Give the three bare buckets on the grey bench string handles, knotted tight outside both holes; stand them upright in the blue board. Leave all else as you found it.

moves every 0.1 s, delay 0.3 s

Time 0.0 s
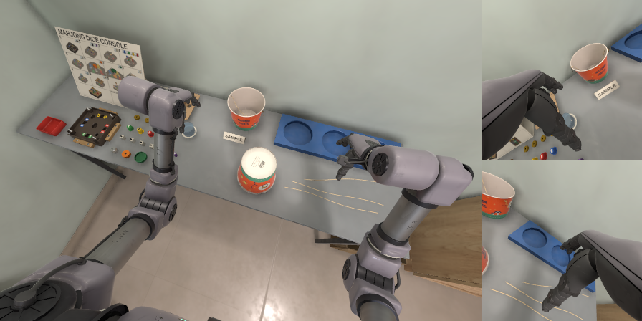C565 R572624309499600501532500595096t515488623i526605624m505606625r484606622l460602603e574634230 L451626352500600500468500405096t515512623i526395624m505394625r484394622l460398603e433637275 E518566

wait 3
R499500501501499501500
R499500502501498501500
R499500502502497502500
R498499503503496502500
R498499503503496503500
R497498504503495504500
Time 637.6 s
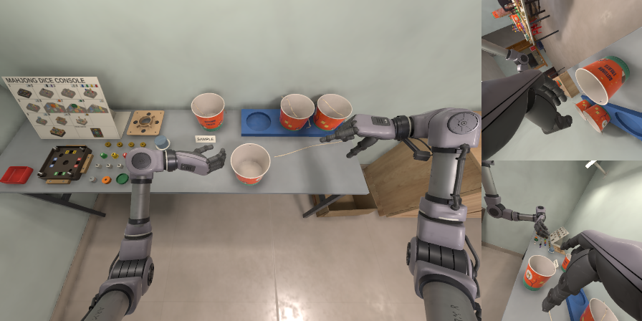C563 R575617325451587499416453527071t515488623i526604625m505543574r489540566l473537559e613617247 L480631327557526578427472563029t515475624i522431625m505431625r487431621l467430609e428644238 E500562

L498499498513508504500
L499499499507504502500
hold
hold
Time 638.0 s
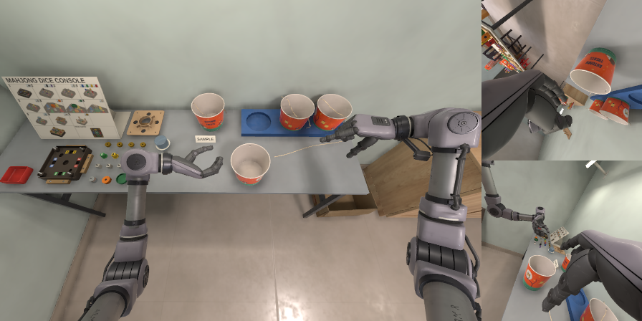C563 R575616325451587499416453527071t515488623i526604625m505543574r489540566l473537559e613617247 L479630325573504568448440561029t515475624i522431625m505431625r487431621l467430609e425644237 E500562

hold
Li500499500
Lt499504501i500494501m500504498r500501500
Lt499515502i501483502m500516487r501511495l501505499
Lt500525501i503474501m500526467r502526476l504521489
Lt501529499i503474499m500519461r502529455l506533468
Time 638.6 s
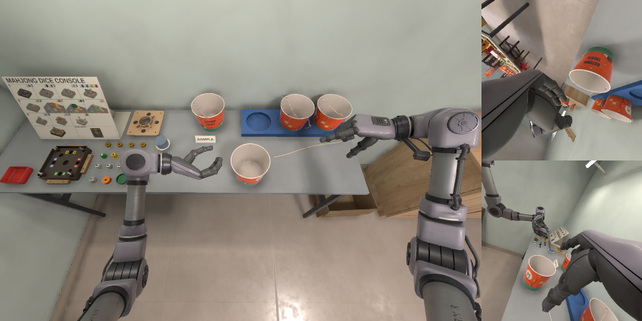C563 R575617325451587499416453527071t515488623i526604625m505543574r489540566l473537559e613617247 L479630324574503567449439560030t515476624i523430626m505431625r487431621l467430609e425644237 E500562

Lt501524497i502480497m500509468r501518456l505527458
Lm500501481r500505472l502511466
Lm500501491r500498487l499499482
Lm500500495r500498494l500499492
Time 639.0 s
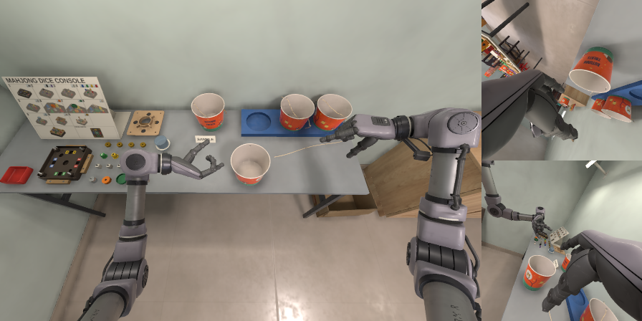C563 R575617325451587499416453527071t515488623i526605625m505543574r489540566l473537559e613617247 L479630324574503567449439560058t515502625i525402627m505456588r489460587l473459589e425644237 E500562

R500501501t500503501i500498500 Lt500494501i500501500m500500498l500500496
R500505505498503500500t500507501i500495501 Lt500490501i500505501r500500499
R500510510496507499500t500510501i499492501 Lt499487501i499508501l500500499
R500520519493513498500t500511500i499491500 Lt499488498i499510501
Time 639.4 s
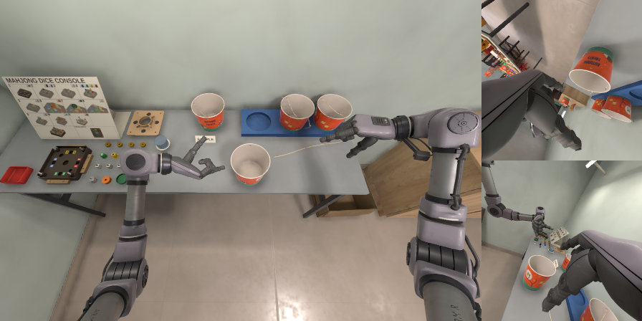C563 R575617325451587499416453527070t515488623i526604625m505543574r489540566l473537559e613617247 L479630324574503567449439560070t516511623i526395625m505456575r489460567l473463561e425644237 E500562

R499529527490518498500t500510498i499490500 Lt500489493i499510500
R499534532488522498500t500511493i499490495 Lt500489488i499510495
R499536534488523497500t500511488i499490490 Lt500490487i499510491
R498538532488524496500t500511486i499490487 Lt500490490i499510487
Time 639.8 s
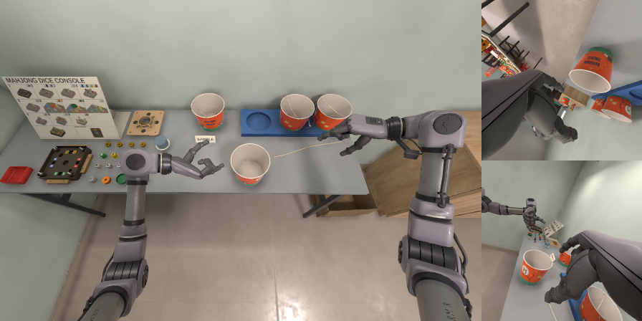C563 R575625332453588498422459546051t515501624i525593626m505543574r489540566l473537559e608621249 L479630324574503567449439560048t515495622i525407626m505456575r489460566l473463560e425644237 E500562

R497541530488525495500t500510490i499491488 Lt500489495i499510488
R496544528487525495500t500510495i499490493 Lt500490498i499510492
R494544525488524494500t500510498i499490497 Lt500490500i499510497
R492545523488525492500t500511500i499490500 Lt500490500i499510499
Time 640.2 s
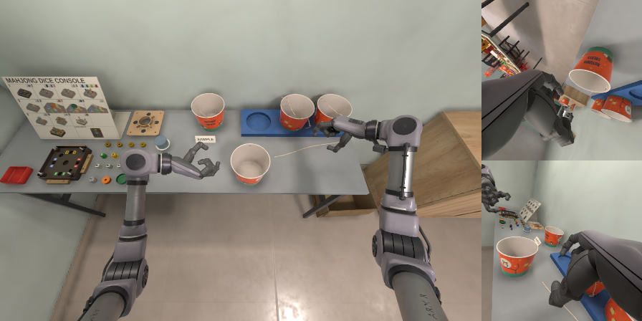C563 R575639344456590498438471573032t515514611i524580614m505543574r489540566l473537559e599625253 L479630324574503567449439560030t515483609i524420615m505456575r489460566l473463560e425644237 E500562

R488544520489525491500t500510500i499490500 Li499510500
R484545518490526490500i499495500 Li499505500
R479544516491525488500i499495500 Li499505500
R472541514493523486500t500492499i500498499 Lt500507499i500502499m500500499r500500499
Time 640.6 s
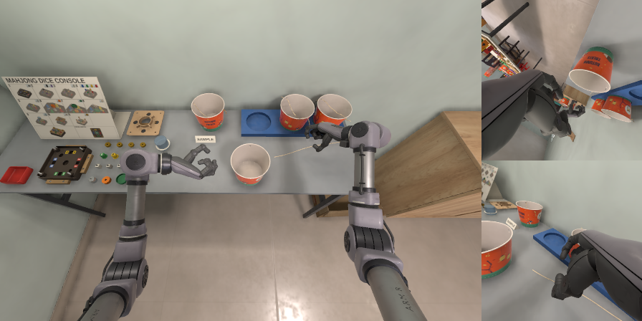C563 R572660355463593495471494596012t515528609i523566610m505543574r489540566l473537559e580631258 L479630324574503567449439560010t515470609i523434609m505456575r489460566l473463560e425644237 E500562

R467536512495521485500t500496499i499495498m500500498r500500498l500501499 Lt501504499i500505498m500500497r500500497l500500498
R469533508498516486500t500497500i500498500m500500499r500500501l500501500 Lt500502500i500502500m500501500r500500499l500499500
R475532506499511488500t500502501m500500501r500500501 Lt500497501i500501501m500500501r500500501
R485527503500506492500t500504500i500501501m500500501r500500501l500500501 Li500499501l500500501
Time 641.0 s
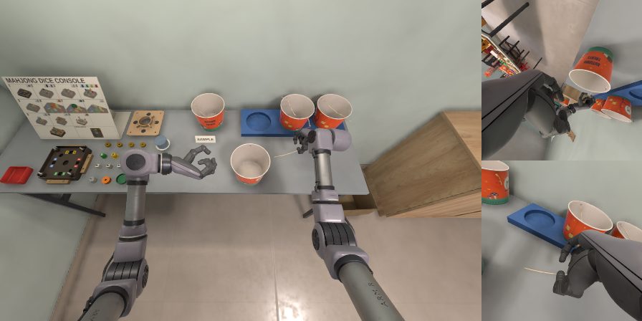C563 R562678361478597494504507600011t515526608i522561609m505543574r489540566l473537559e559632260 L479630324574503567449439560010t515472608i522439609m505456573r489460565l473463559e425644237 E500562

R494518502500503497500t500501500i500499500 Lt500497499i500502499m500500499r500499500l500500499
R499510500t500504499i500497499m500500498r500500498l500500499 Lt500499500i500499500m500499500r500500501l500501500
R500503500t500503500i500501500m500501500r500500499l500499500 Lt500499499i500501500m500500499r500501500
Rt500503499i500499499m500500499 Lt500499500i500499501m500500501r500501500
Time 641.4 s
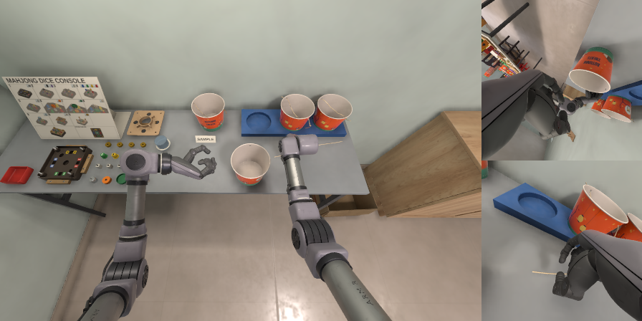C562 R556688364489599495515507599008t516529608i522560610m505543574r489540566l473538559e551631262 L480629325574503567448439560007t515470609i522440609m505456574r489460566l473462560e426644237 E500562

Rt500501500i500502500m500500501r500500501l500500501 Lt500499500
hold
R500504500i500501501
R500508500
R501513501500499500500
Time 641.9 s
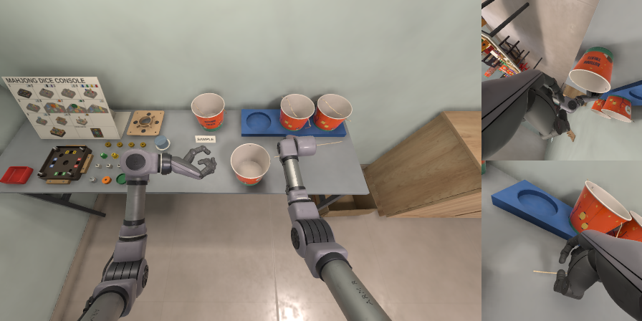C562 R556689364489599495516507598004t516532608i522560609m505544574r489540566l473537560e551631262 L480629325574503567448439560005t516468608i522440610m505456574r489460566l473463560e426644237 E500562

R501517501
R501517501501499499500
R501514500
R500509500500500500500
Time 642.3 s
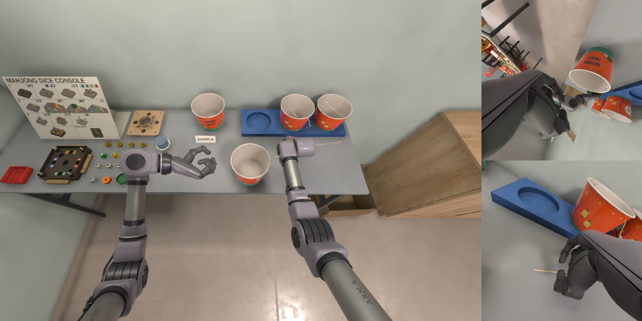C562 R556692364489599494515507599005t516532608i522560610m505544574r489540566l473538560e551630263 L480629325574503567448439560005t516468608i522440610m505456574r489460566l473463560e426644237 E500562

R500505500
hold
hold
hold
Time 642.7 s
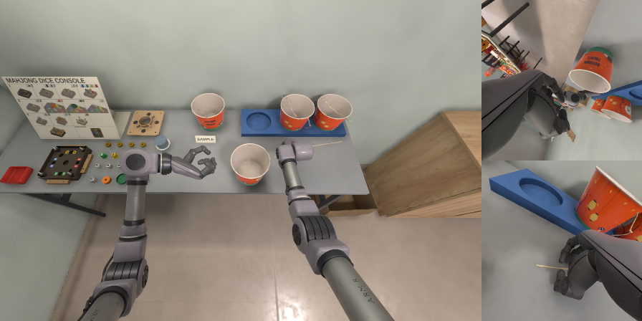C562 R556698364489599495514507599005t516532608i522560610m505544574r489540566l473538560e552629265 L480629325574503567448439560005t516468608i522440610m505456574r489460566l473463560e426644237 E500562

Rt500503500i500497500
Rt500505500i500496500
Ri500496500
Rt500504500i500496500
Ri500496501
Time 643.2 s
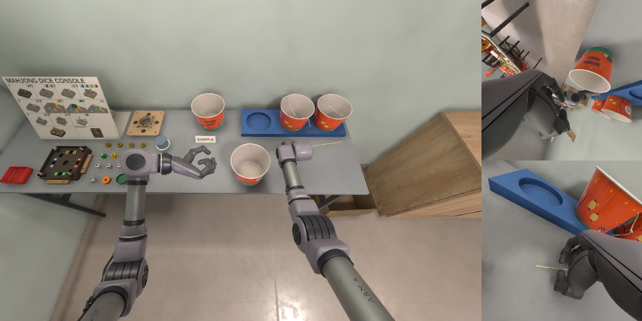C563 R555699363489599495515507599003t516533608i522558609m505544574r489540566l473538560e550629264 L479630324574503567449439560005t516468608i522440610m505456574r489460566l473463560e425644237 E500562

Rt500503501i500496501
Rt500503500i500496500
Rt500504500i500497500
Rt500504500i500496499
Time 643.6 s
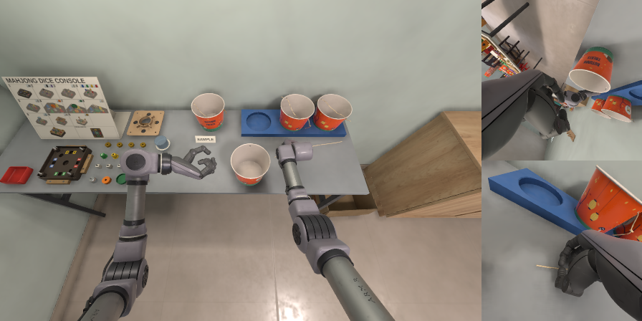C563 R555699363489599495515507599000t516538608i521553609m505544574r489540566l473538560e550629264 L479630324574503567449439560005t516468608i522440610m505456574r489460566l473463560e425644237 E500562

Rt500504500i500496499
Rt500505500i500496499
Rt500501499i500499499
Rt501504498i500496498m500500499r500500499l500500499
Rt501506496i500493496m500500497r500500497l500500497
Rt501508496i499492495
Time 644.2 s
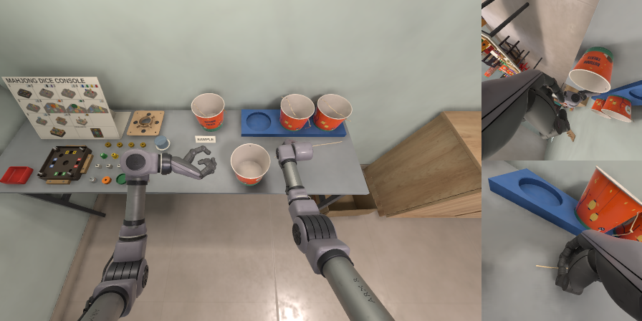C563 R555699363489599495515507599000t515541609i521550610m505544574r489540566l473538560e550629264 L479630324574503567449439560005t516468608i522440610m505456574r489460566l473463560e425644237 E500562

R500501499m500500497r500500497
R500499499m500500497r500500497l500500498
R500495499m500500497l500500498
R500488500m500500497r500500497l500500498
R500479500m500500497r500501497l500500498
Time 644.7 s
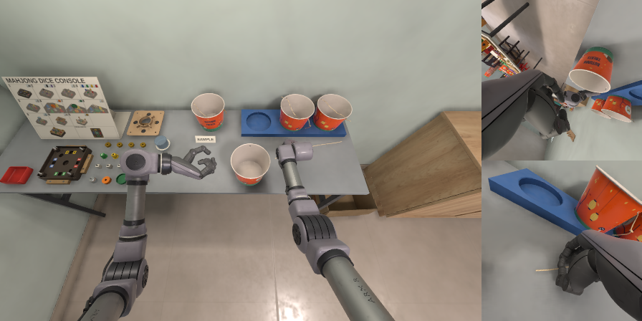C563 R555699363489599495515507599000t515541609i521550610m505544570r489540562l473538557e550629263 L479630324574503567449439560005t516468608i522440610m505456574r489460566l473463560e425644237 E500562

R500472500m500500497l500501498
R500472500m500500497r500501497l500501498
R500478500m500500497r500501498l500501498
R500487500l500501498
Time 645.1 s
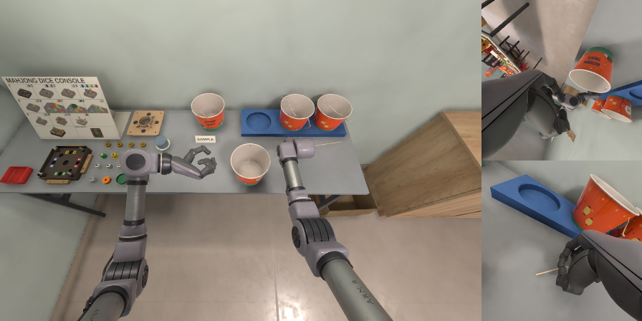C563 R555693363489599495515507599000t515541609i521550610m505544567r488541559l473538554e550630262 L479630324574503567449439560005t516468608i522440610m505456574r489460566l473463560e425644237 E500562

R500495500m500501498r500501499
R500499500r500501499l500501499
hold
hold
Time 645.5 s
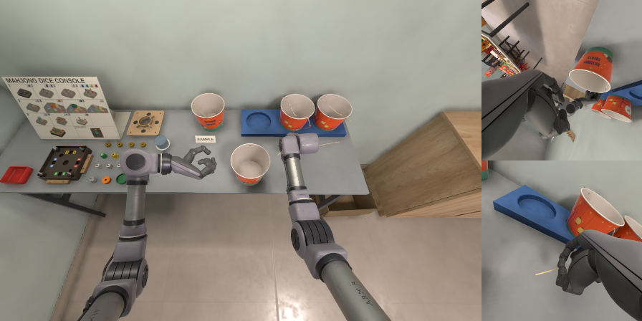C563 R555685363489599495515507599000t515541609i521550610m505544563r488542556l472539552e550632261 L479630324574503567449439560005t516468608i522440610m505456574r489460566l473463560e425644237 E500562

R500493502500498502500
R501483504500496505500
R502468508500494509500
R503456510500491513500
R500448510500488515500
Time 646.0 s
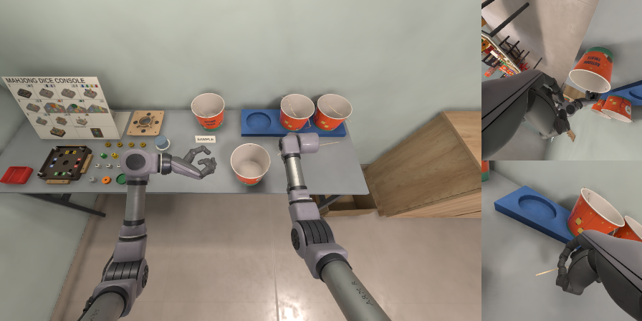C562 R556683364488599494513507599000t515541609i521550610m505545563r488543556l472540551e551631262 L480629325574503567448439560005t516468608i522440610m505456574r489460566l473463560e426644237 E500562

R497445508500487515500
R491445504500486513500
R486445501501484512500
R482446498502483512500
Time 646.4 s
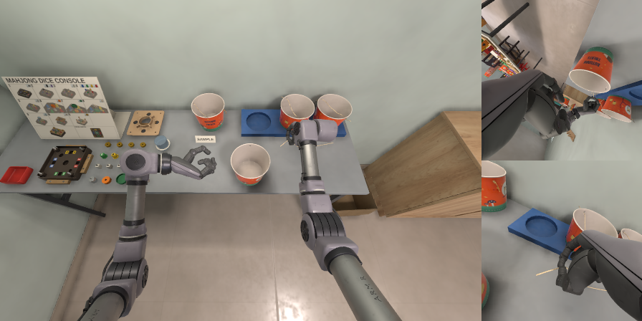C562 R556664368471595492497508600000t515541609i521550610m505545563r488543556l472540551e560625269 L480629325574503567448439560005t516468608i522440610m505456574r489460566l473463560e426644237 E500562

R480446497503483511500
R477448494503483510500
R473451490504483509500
R470452487504483508500
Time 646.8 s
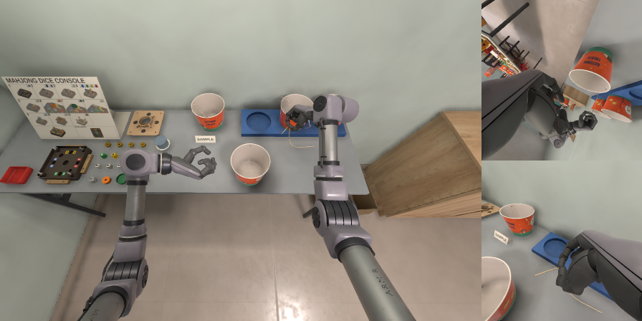C562 R549641367458589485474503596000t515541609i521550610m505545563r488543556l472540551e564617275 L480629325574503567448439560005t516468608i522440610m505456574r489460566l473463560e426644237 E500562

R469453486505483506500
R469455486505483506500
R468455485505483506500
R467456482506482505500
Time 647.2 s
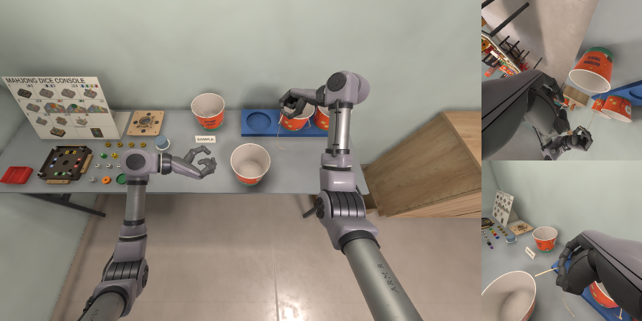C563 R537620362452585480451493587000t515541609i521550610m505545563r488543556l472540551e562611278 L479630324574503567449439560005t516468608i522440610m505456574r489460566l473463560e425644237 E500562

R468458480507481504500
R468459477508481503500
R468459476508481503500
R469462476508481503500
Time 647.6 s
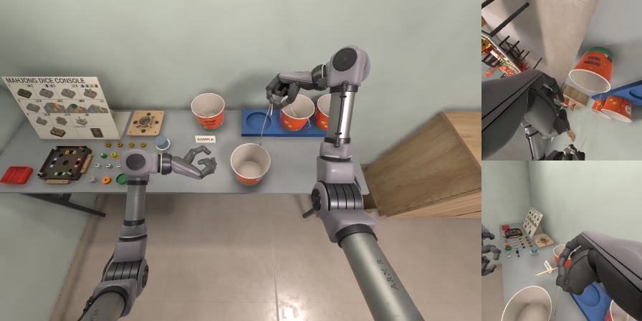C563 R523601355452584475432482571000t515541609i521550610m505545563r488543556l472540551e557605281 L479630324574503567449439560005t516468608i522440610m505456574r489460566l473463560e425644237 E500562

R472465478508483502500
R479474483506487502500
R486483489503492501500
R494493496501496501500
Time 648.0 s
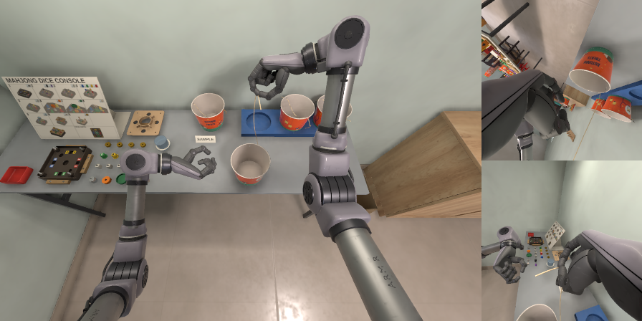C562 R512586346455585473417472549000t515541609i521550610m505545563r488543556l472540551e552600284 L480629325574503567448439560005t516468608i522440610m505456574r489460566l473463560e426644237 E500562

R498498499
hold
hold
hold
